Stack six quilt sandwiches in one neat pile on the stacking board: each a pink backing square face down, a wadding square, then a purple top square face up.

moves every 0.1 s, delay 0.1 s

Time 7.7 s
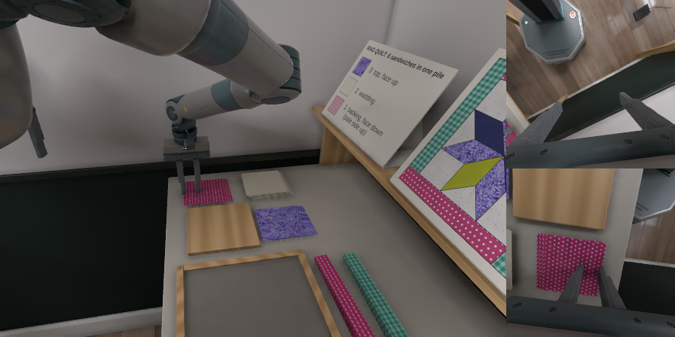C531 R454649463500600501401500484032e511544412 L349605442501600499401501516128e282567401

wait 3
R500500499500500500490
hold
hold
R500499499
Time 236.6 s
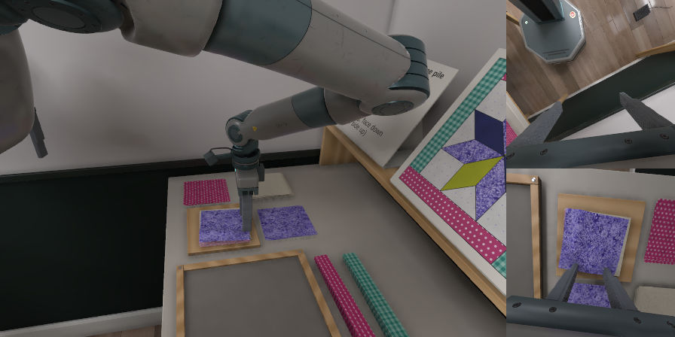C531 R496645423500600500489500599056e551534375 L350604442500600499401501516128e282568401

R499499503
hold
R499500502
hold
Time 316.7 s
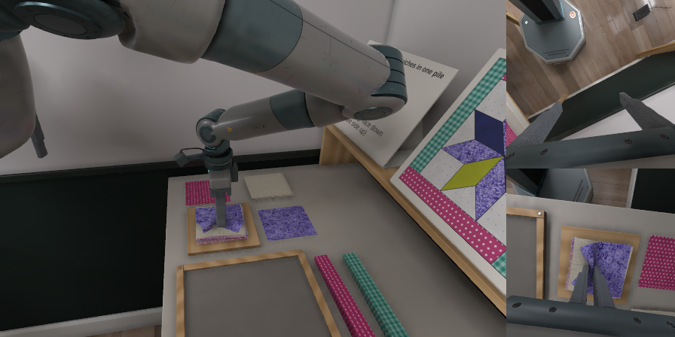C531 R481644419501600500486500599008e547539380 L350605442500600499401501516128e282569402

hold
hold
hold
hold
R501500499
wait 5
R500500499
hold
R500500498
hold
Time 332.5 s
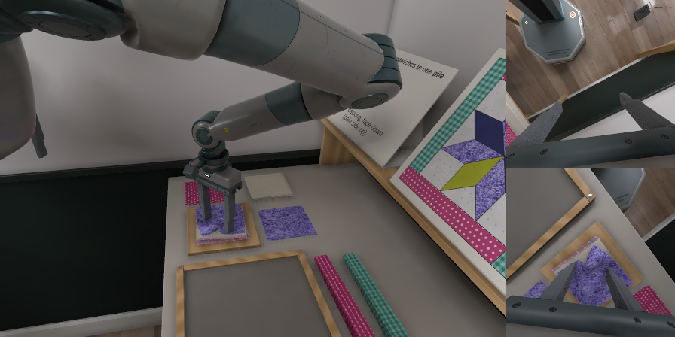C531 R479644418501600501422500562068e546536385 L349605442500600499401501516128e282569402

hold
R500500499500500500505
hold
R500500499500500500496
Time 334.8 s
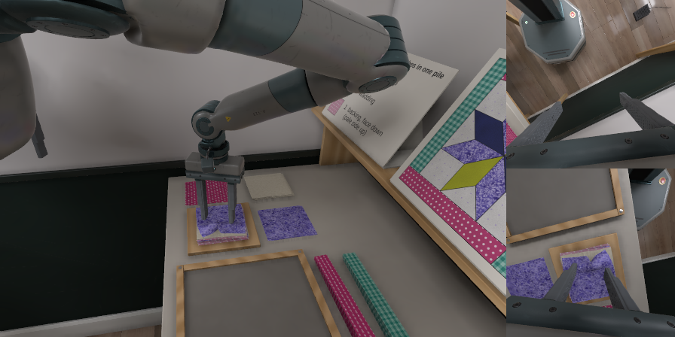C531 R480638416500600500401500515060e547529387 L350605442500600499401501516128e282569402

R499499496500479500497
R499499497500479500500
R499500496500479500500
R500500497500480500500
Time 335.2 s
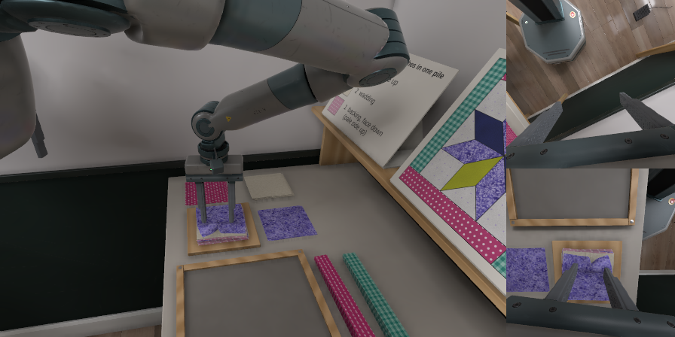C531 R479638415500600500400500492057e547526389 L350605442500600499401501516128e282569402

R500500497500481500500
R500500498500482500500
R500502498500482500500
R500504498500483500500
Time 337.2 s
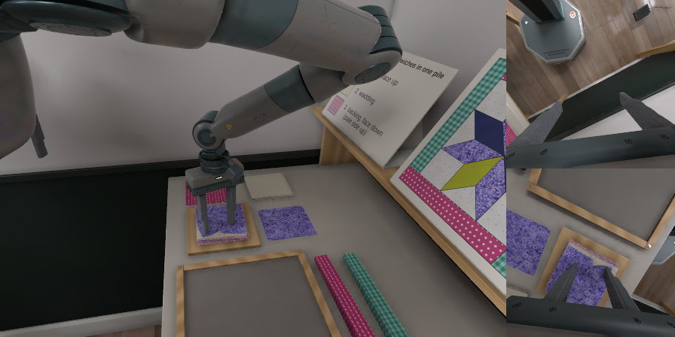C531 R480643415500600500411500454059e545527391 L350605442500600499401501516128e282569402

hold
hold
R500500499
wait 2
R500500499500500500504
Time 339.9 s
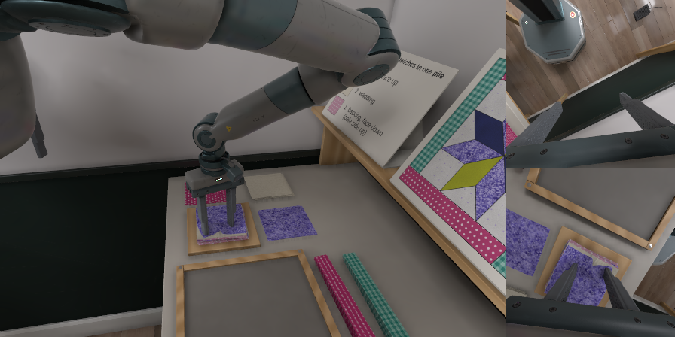C531 R480644415500600500411500454058e544527391 L349605442500600499401501516128e282569402

R497500498
R497500498500500500507
R497500498
R497500498500500500504
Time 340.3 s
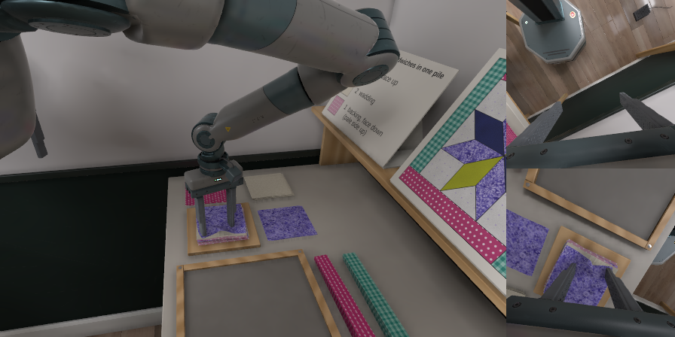C531 R479644415500600500411500454065e544528392 L349605442500600499401501516128e282569402

R497500498
hold
R498500499
hold
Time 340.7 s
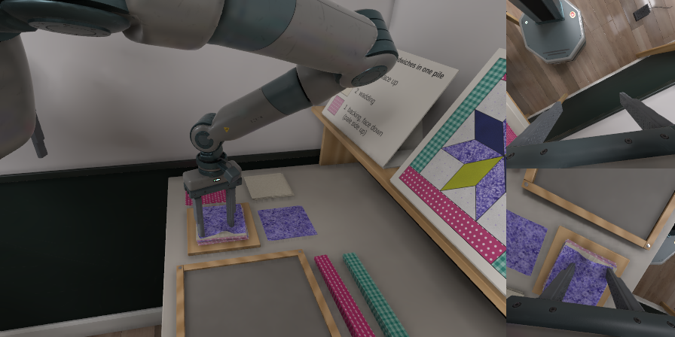C531 R478644414500600500411500454069e544528392 L350605442500600499401501516128e282569402

hold
R499500499500500500505
hold
R500500499500500500496
hold
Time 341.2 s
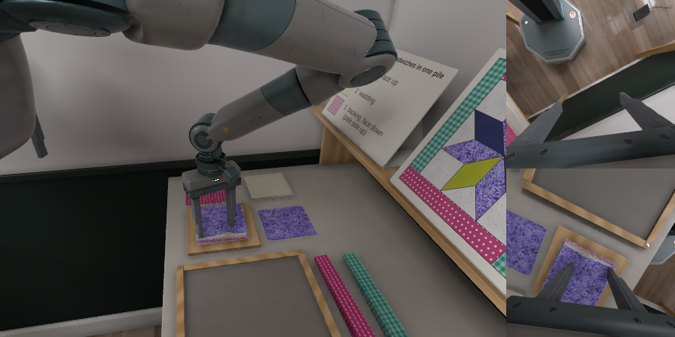C531 R478644414500600500411500454073e543528392 L349605442500600499401501516128e282569402

hold
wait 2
R499500499501500500503
R499500499501500500505
R499500498
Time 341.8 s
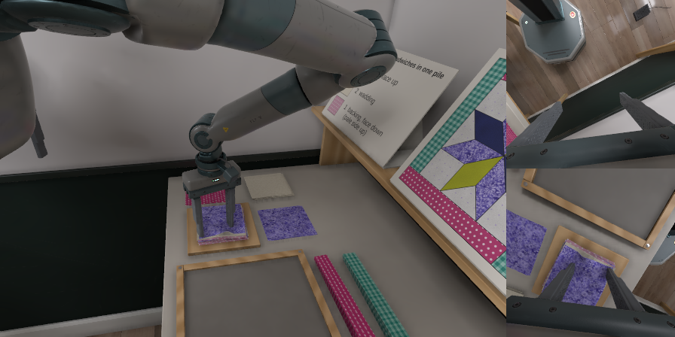C531 R478644414500600500411500454075e544528392 L349605442500600499401501516128e282569402

hold
hold
hold
R500492499500500500497
R500484500500500500492
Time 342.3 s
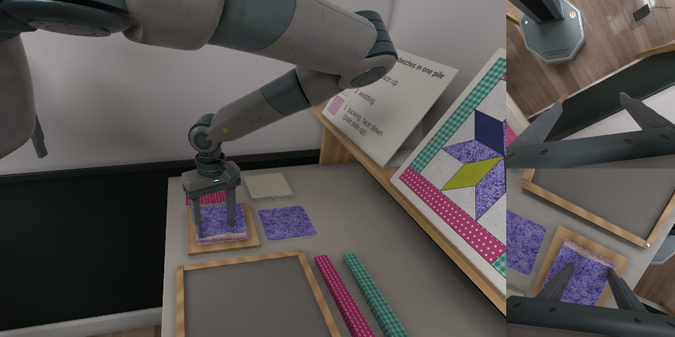C531 R478644414500600501411500454075e544528392 L349605442500600499401501516128e282569402

R499477506500503500500
R498475514500506501500
R497479522500510501500
R496485525500512501500
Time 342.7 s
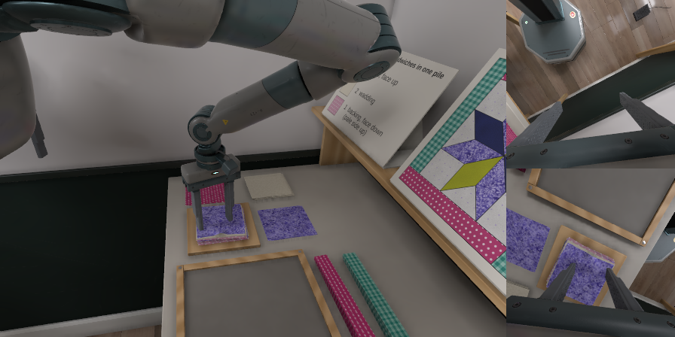C531 R477638416500600501410500457067e545524392 L350604442500600499401501516128e282569402

R496491520500510500500
R498496512500506500503
hold
R499498501500501500495
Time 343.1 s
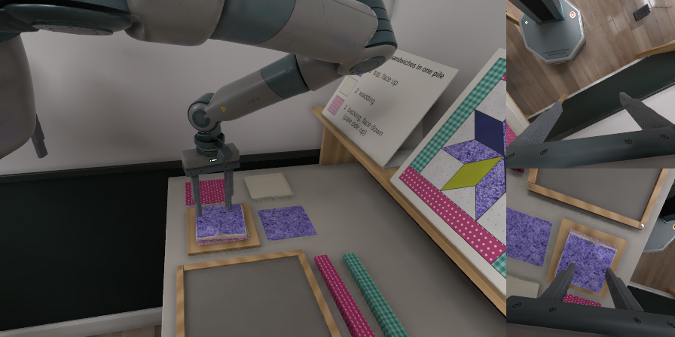C531 R476635423499600500406500466070e543524394 L349605442500600499401501516128e282569402

hold
R500499499
hold
hold
R499500512500502500496
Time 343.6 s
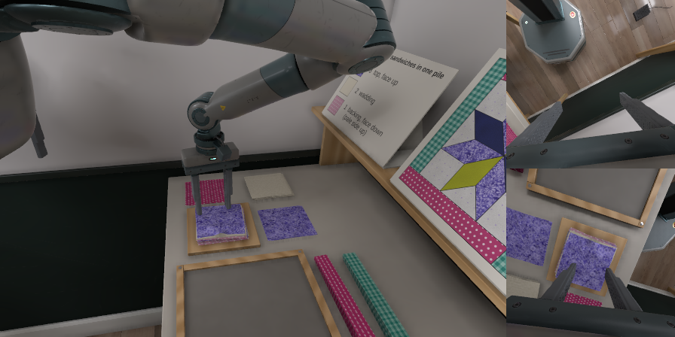C531 R476635423499600500406499467065e543524394 L349605442500600499401501516128e282569402

R498500526500504500492
R497500540500505500500
R496501548500506500500
R496503553501507500500
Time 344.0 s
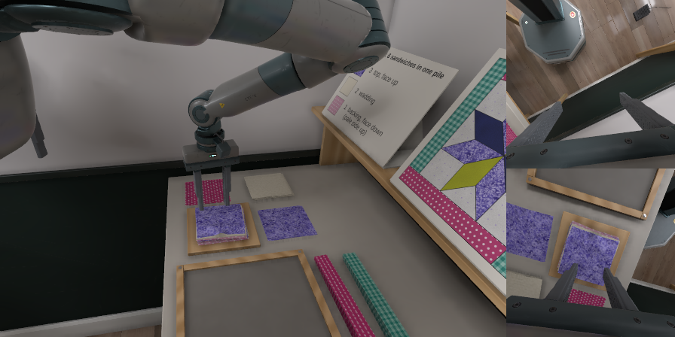C531 R476636431499600500404499470057e540524399 L350604442500600499401500516128e282569402

R496504556501507500500e474502526
R497508558501507500500
R497511561501506500503
R496518559501506500500
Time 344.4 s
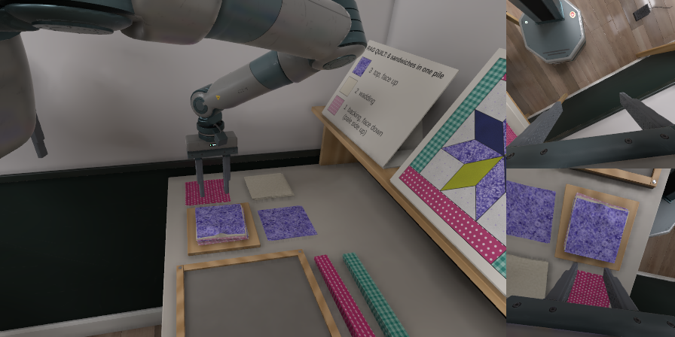C531 R475637449499600500403499478057e531525407 L350604442500600499401501516128e282568402

R496523553501505500495
R497527538
R498528523
R499521510
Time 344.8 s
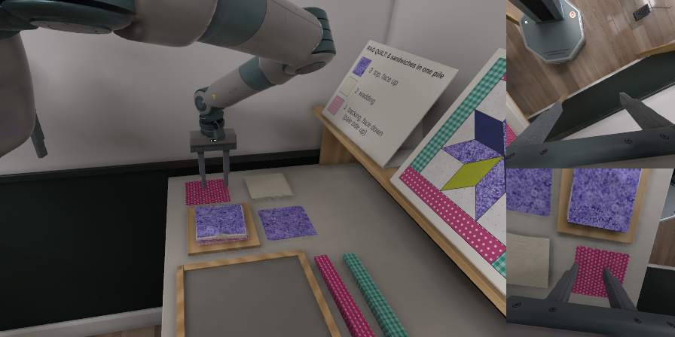C531 R473645465499600500402499483055e521531413 L349605442500600499401501516128e282568402

hold
hold
hold
hold
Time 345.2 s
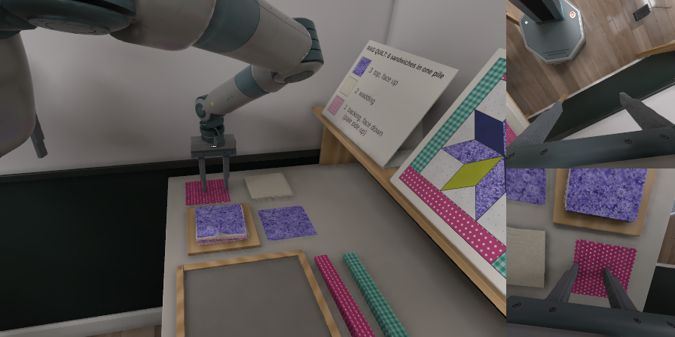C531 R473649466499600501401499483055e519533413 L349605442500600499401501516128e282568401

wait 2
R500499500
hold
R499500501
hold
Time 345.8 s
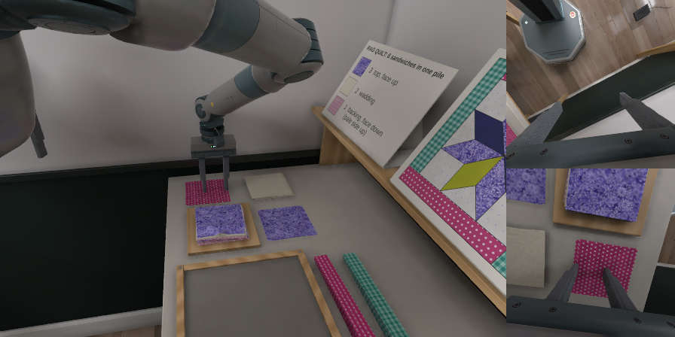C531 R473649467499600501402499483055e519533413 L349605442500600499401501516128e282568401

hold
R499500499
R500500499
hold
R500500499
R500500499
hold
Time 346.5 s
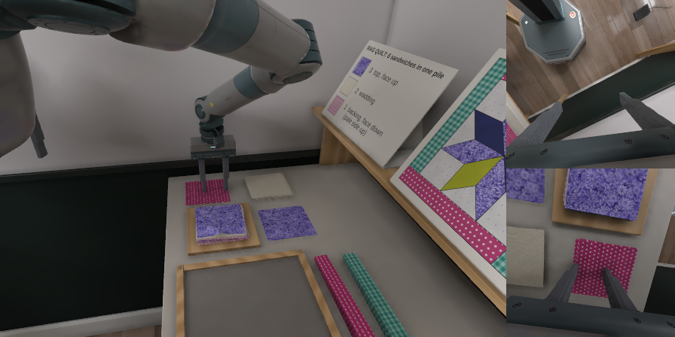C531 R473650467499600501402499483055e519534413 L349605442500600499401501516128e282568401

R501500499
hold
R501501499
R500501499
R500499499
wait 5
R500499499500500500490
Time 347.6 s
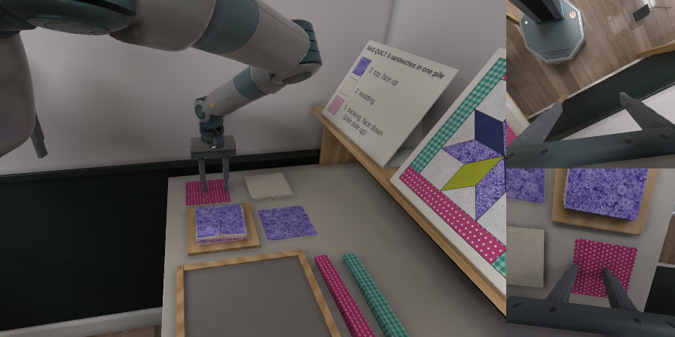C531 R473650467499600501402499483055e519534413 L349605442500600499401501516128e282568402

hold
hold
hold
R500499499500500500490
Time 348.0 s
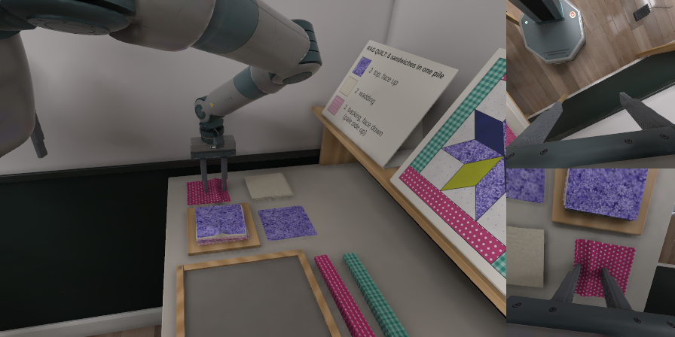C531 R473650467499600501402499483045e519534413 L349605442500600499401501516128e282568402

R500499499500500500490
R500499499500500500492
hold
R500499499500500500490
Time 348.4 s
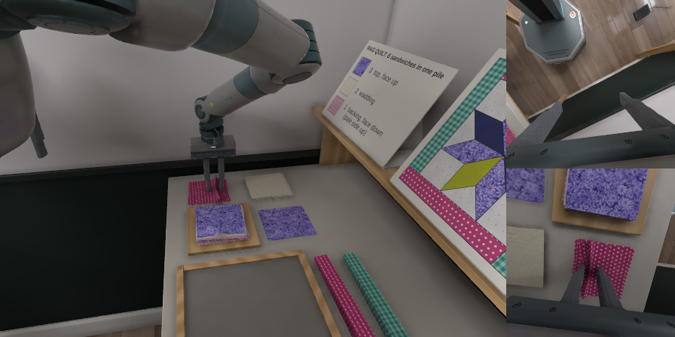C531 R473650467499600501402499483027e518534413 L349605442500600499401501516128e282568401

R500499499500500500490
R500499499500500500492
hold
R501500499500500500495
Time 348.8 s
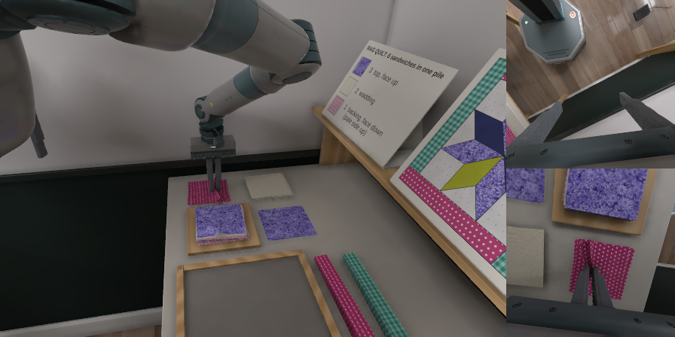C531 R473650467499600500402499483008e518534413 L349605442500600499401501516128e282568401

hold
hold
R500499499
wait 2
R499490499
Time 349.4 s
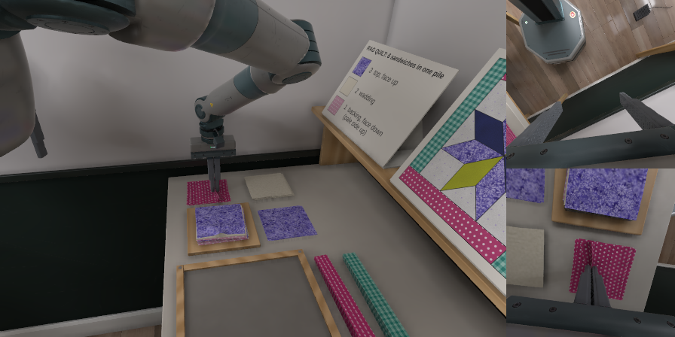C531 R473650467499600500402499483002e518534413 L349605442500600499401501516128e282568401

R499481498
R498472498500501499500
R497467497
R494462498
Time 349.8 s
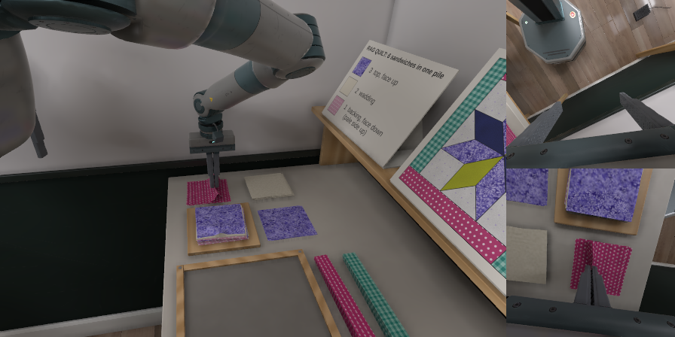C531 R472643467500600501401500483002e521530414 L349605442500600499401501516128e282568401

R492459498
R489457498
R489457496
R494461493
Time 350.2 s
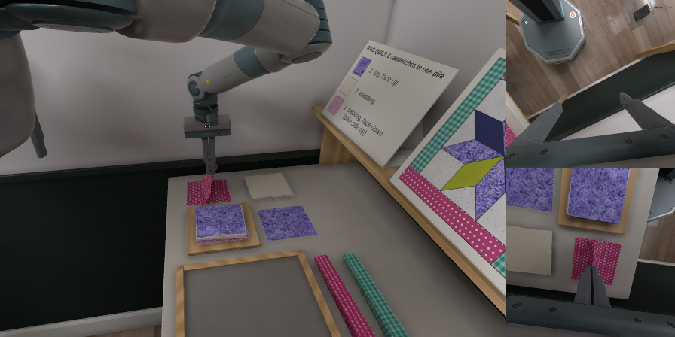C531 R469630466500600501401500484002e523522414 L349605442500600499401501516128e282568401

R501465488
R512470477
R522473467
R529480460
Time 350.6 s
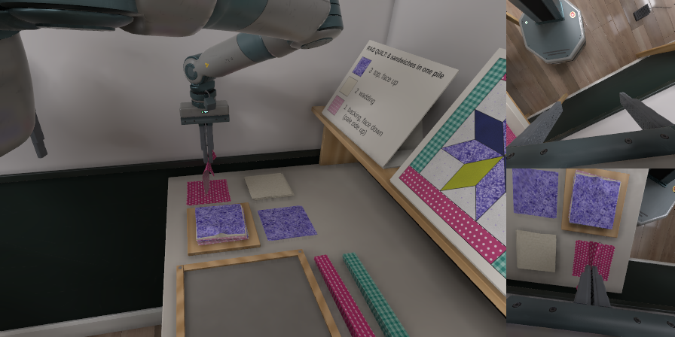C531 R471620461500600501401500484002e529516411 L349605442501600499401501516128e282568401

R532486457
R531492457
R530496458499501500500e530492469
R529498460
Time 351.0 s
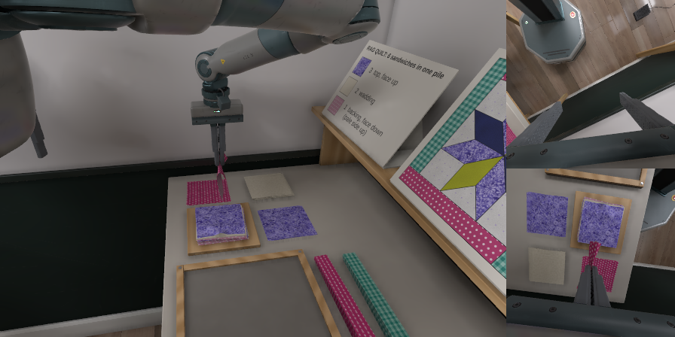C531 R481617448500600501401500484002e541513400 L350605442500600499401501516128e282568401

R529499462500502500500
R527499463
R525499464500502500500
R521501466
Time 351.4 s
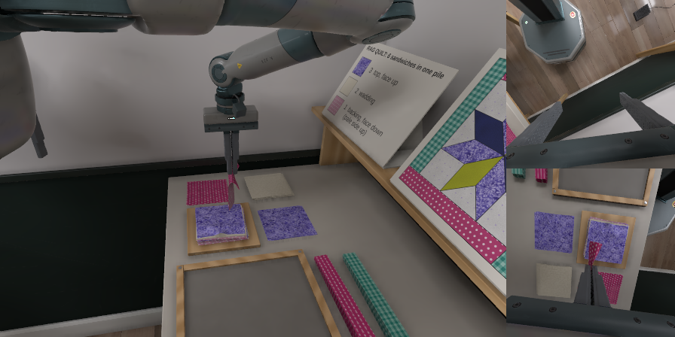C531 R490617437500600501401500485002e550511390 L350605442500600499401501516128e282569402

R519503469
R515508472
R512511476
R508509483
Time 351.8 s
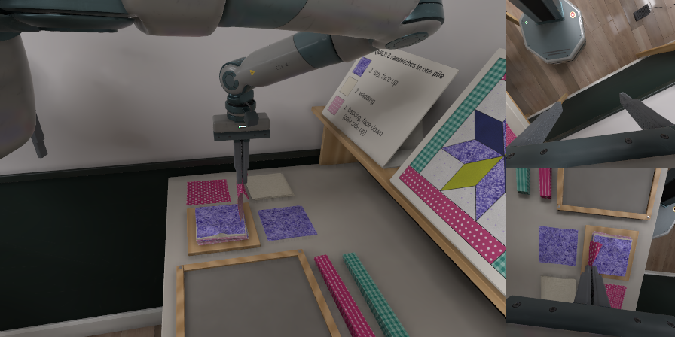C531 R495619428500600501401500486002e555512382 L350604442500600499401501516128e282569402

hold
hold
hold
hold
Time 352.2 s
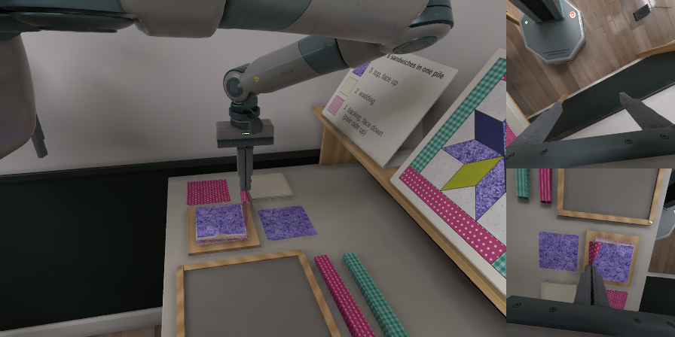C531 R497620426500600501401500486002e556512380 L350605442500600499401501516128e282569402

hold
hold
hold
hold
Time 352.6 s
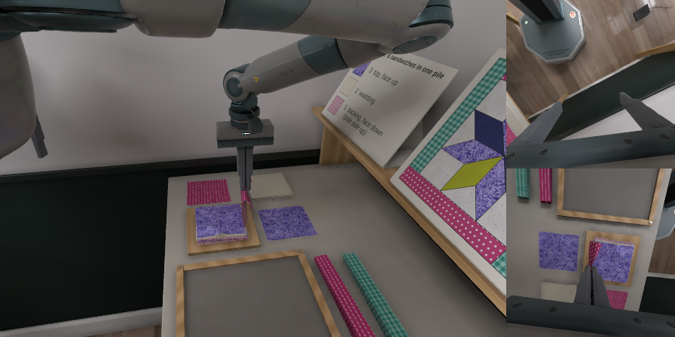C531 R497620425500600501401500486002e556512380 L350604442500600499401501516128e282569402

hold
R501503499500498500500
R503506498500496501500
R502509497500495501500
R499510497500495501500
R493511497500497500500
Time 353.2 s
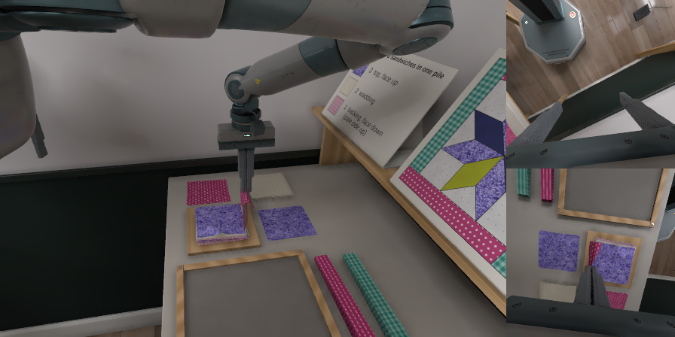C531 R497622425499600500402499482002e556513379 L350605442500600499401501516128e282569402

R488512497500499499500
R483515497501501497500
R480518497502502494500
R477522497502503490500e474520533
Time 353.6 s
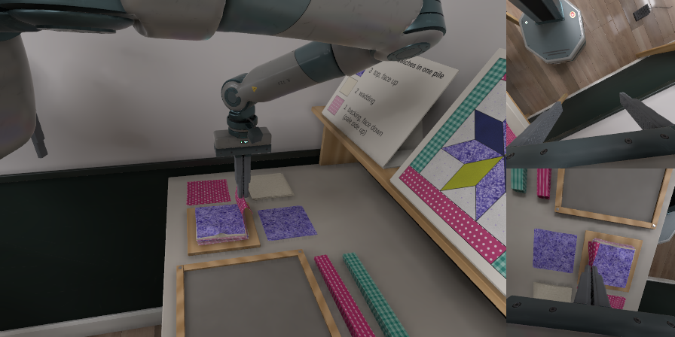C531 R494627425501600500402501481002e553517383 L350605442500600499401500516128e282569402

R474524497503503487500
R473524497503503485500
R472523496503503484500
R475520496503503484500
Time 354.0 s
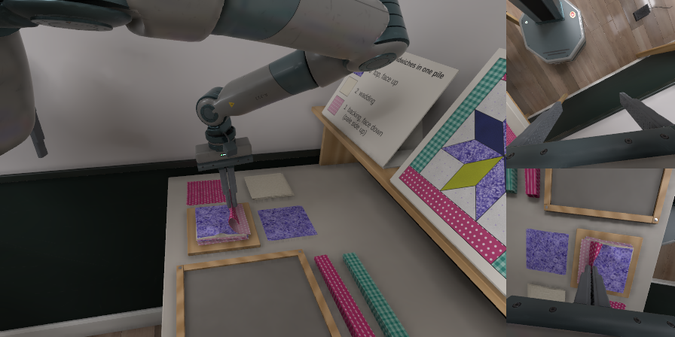C531 R486634424514599503402514484002e542525395 L350605442500600499401501516128e282568401

R479517496502502485500
R483513496502501487500
R487509497502501490500
R491506497
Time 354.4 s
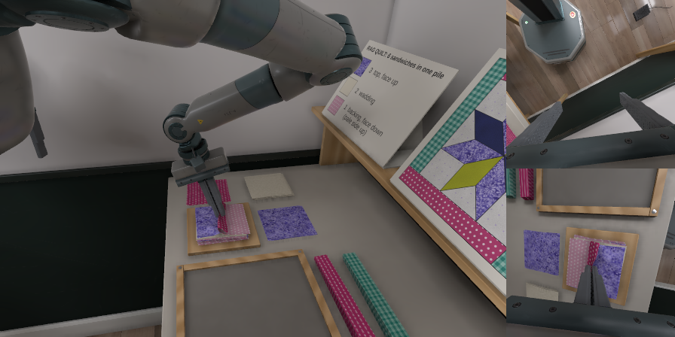C531 R480640423530595504405530487002e529533405 L349605442500600499401501516128e282568401

R494504498
hold
hold
hold
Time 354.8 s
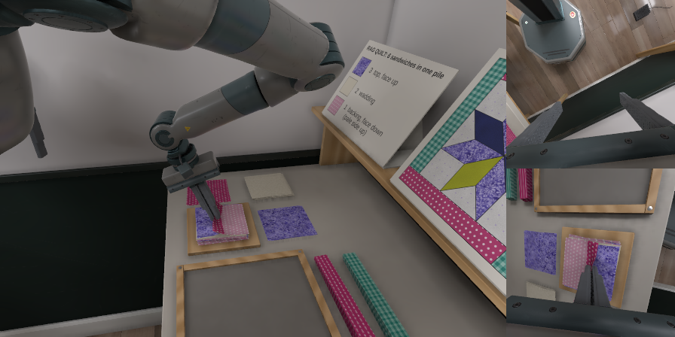C531 R478641422533594505407534488002e527535406 L349605442500600499401501516128e282568401

hold
R499499499
R497499499
R496499499
R495499499
hold
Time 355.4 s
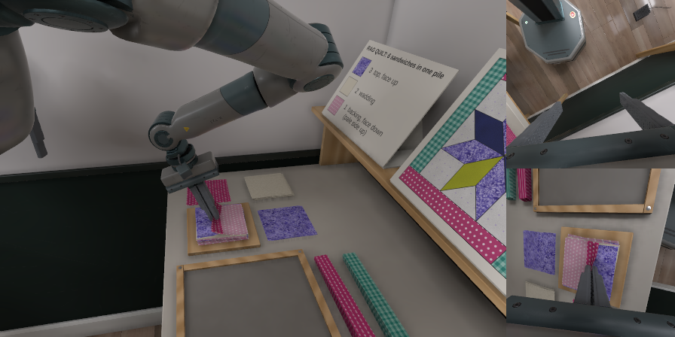C531 R477641422533594505407533488002e526535407 L349605442500600499401501516128e282568401

hold
hold
hold
R501499500500500500514
R503498500
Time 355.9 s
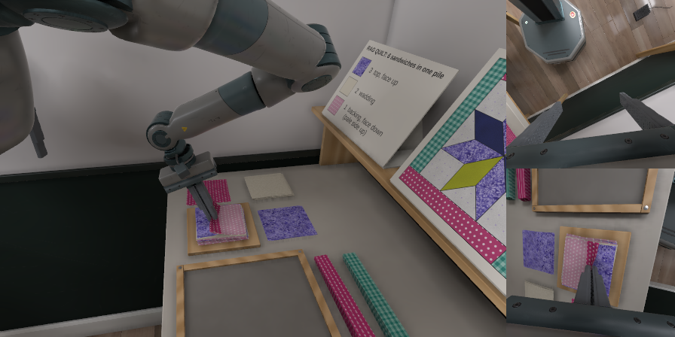C531 R476641422533594505407533488002e526535407 L349605442500600499401501516128e282568401

R506498500
R508497499500500500514
R509496499
R509495500500500500508
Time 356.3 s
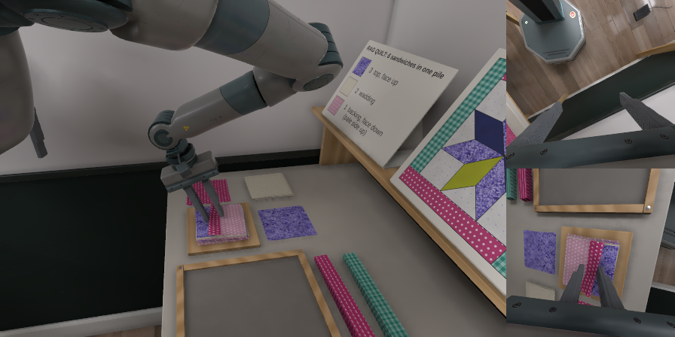C531 R478641422533594505407533488030e527534406 L349605442500600499401501516128e282568401

R508496500
R506497500
hold
hold
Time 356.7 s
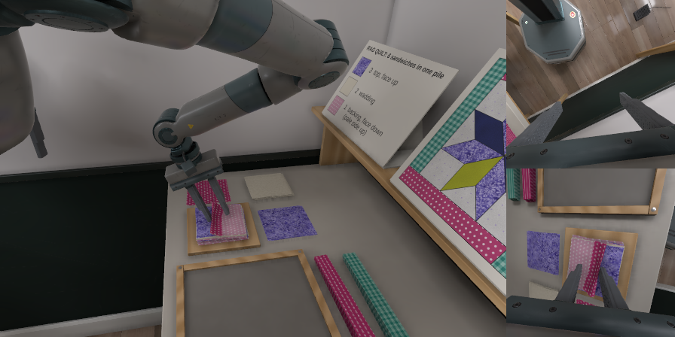C531 R480640423533594505407533488038e529533405 L349605442500600499401501516128e282568401

R501499499
hold
hold
R499499498500499505505
R498501497499498511512
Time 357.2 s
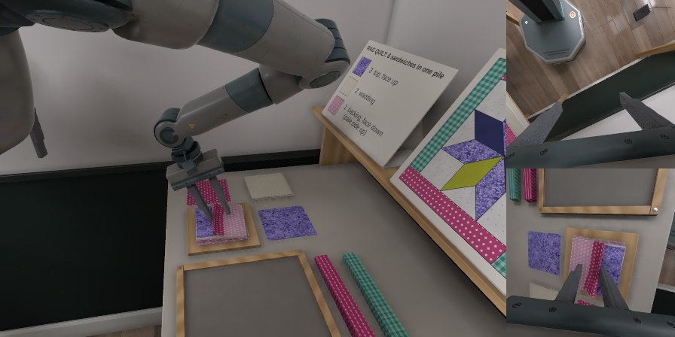C531 R480640423532594505406533488043e529533405 L349605442500600499401501516128e282568401

R497502496498498517500
R496504495497499520506
R495505495497500522500
R495506495497500522500
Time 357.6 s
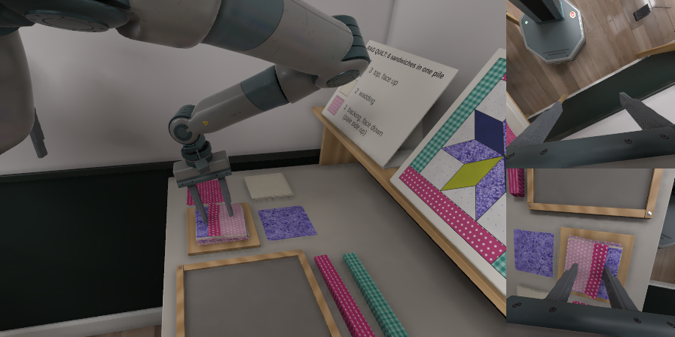C531 R479641421514599502402514485056e538530397 L350604442500600499401501516128e282568401

R496505497498500516500
R498502498
R498500499500500504500
hold
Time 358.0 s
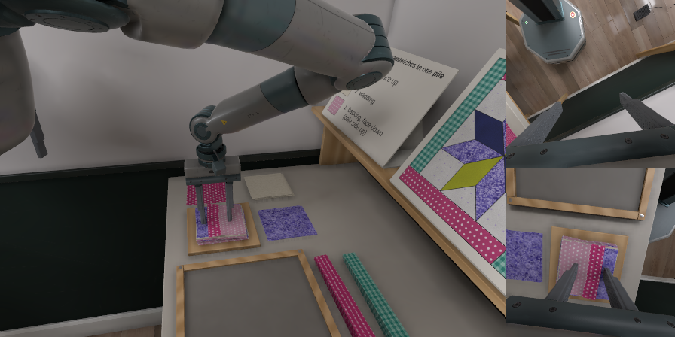C531 R478642421500600500401500485056e543529392 L350604442500600499401501516128e282568401

hold
hold
R499498500500500500494
R498497502501500500482
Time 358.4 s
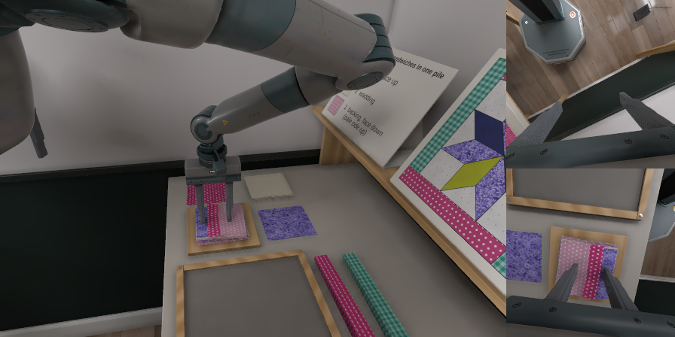C531 R478642421499600500401500486050e543529391 L350605442500600499401501516128e282568401

R497496505
R496497506501500500496
R497498505
R498500504
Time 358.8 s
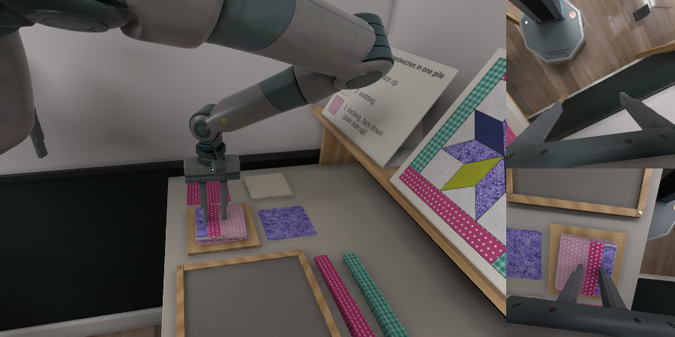C531 R477642423499600501401500485034e543529392 L350605442500600499401501516128e282568401

R499502502
R499503501
R500503500
R500503499
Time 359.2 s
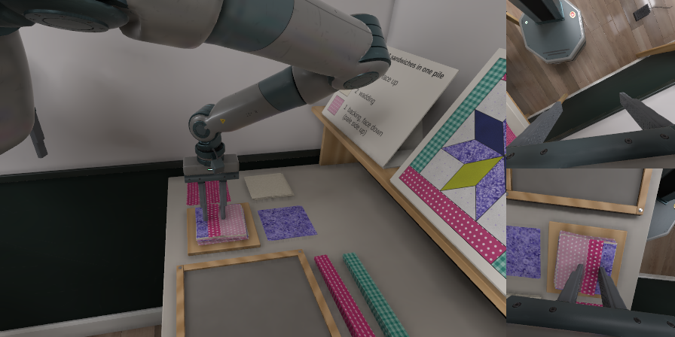C531 R476642423499600501401500486034e542530393 L350605442500600499401501516128e282568401

hold
hold
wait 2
R500500500500500501500
R500500501
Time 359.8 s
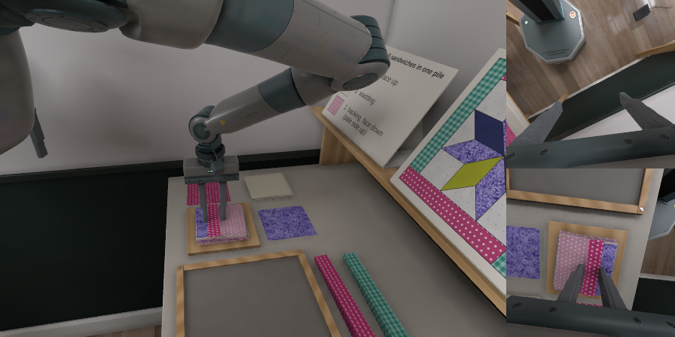C531 R476643423499600501401500486034e542530393 L350605442500600499401501516128e282568401

R501501502
R501501501500500501500
hold
hold
